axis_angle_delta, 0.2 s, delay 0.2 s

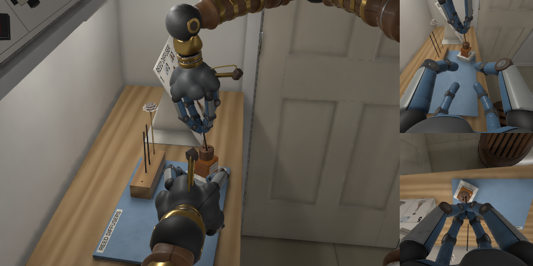R 575 -301 203, -15 -10 -98, 56 81 -16, 0, tips 0 -10 179, 10 -1 180, 0 10 180, -9 -1 180. L 503 -59 186, 21 -89 -41, -62 -44 65, 60, tips 0 40 179, 40 0 179, 0 -40 179, -40 0 179. Camera 269 619 787, 27 -80 -53, -94 -33 2

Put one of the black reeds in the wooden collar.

right position: -0.3 -0.2 -1.5; rotation: -0.24 -0.95 0.21 0.1; gripper: 0.0; thumb: 0.0 0.3 -0.2; index: -0.7 0.0 -0.4; middle: 0.0 -0.4 -0.2; ring: 0.7 -0.1 -0.4
left position: 0.0 0.0 0.0; gripper: 6.0; thumb: 0.0 0.0 0.0; index: 0.0 0.0 0.0; middle: 0.0 0.0 0.0; ring: 0.0 0.0 0.0
